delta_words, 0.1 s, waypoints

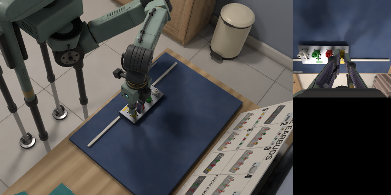R 33 936 603, 0 100 0, -63 0 -77, 10. Base. Camera 1006, 6 82 57, 100 -8 0

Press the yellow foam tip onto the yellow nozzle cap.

R down 3 tipaway 0 close 3 B500500500
